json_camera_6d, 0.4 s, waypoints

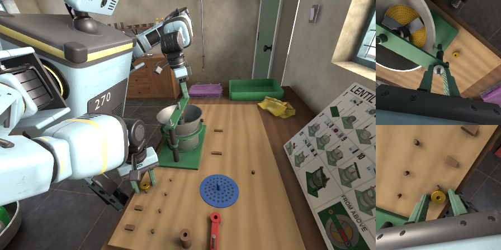R -139 194 542, 8 85 52, -88 31 -37, 44. L -11 -135 730, 23 82 53, -16 -50 85, 22. Base. Camera 1265, -9 -85 -52
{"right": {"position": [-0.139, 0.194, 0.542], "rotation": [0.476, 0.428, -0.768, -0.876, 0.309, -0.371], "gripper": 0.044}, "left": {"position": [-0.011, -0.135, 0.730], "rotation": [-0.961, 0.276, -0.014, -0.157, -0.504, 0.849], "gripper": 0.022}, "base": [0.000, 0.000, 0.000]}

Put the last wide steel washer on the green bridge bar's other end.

{"right": {"position": [-0.139, 0.195, 0.543], "rotation": [0.476, 0.427, -0.769, -0.876, 0.311, -0.370], "gripper": 0.004}, "left": {"position": [-0.011, -0.133, 0.731], "rotation": [-0.962, 0.271, -0.018, -0.158, -0.503, 0.850], "gripper": 0.036}, "base": [0.000, 0.000, 0.000]}
